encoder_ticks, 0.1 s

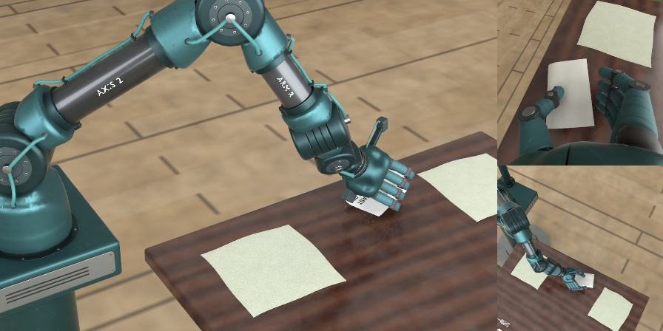R joints 31 50 105 -33 -12 46, 701 -200 793, 73 18 -66, 28 -96 5, 55, tips 0 -37 144, 35 36 146, 12 36 147, -12 36 147, -35 36 146. Camera -293 -1259 1730, 45 72 -53, 85 -53 1
2398,2612,3245,1675,1915,2570,55,0,-37,144,35,36,146,12,36,147,-12,36,147,-35,36,146

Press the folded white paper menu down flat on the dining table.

2381,2602,3248,1717,1909,2520,65,0,-43,144,35,41,146,12,41,147,-12,41,147,-35,41,146
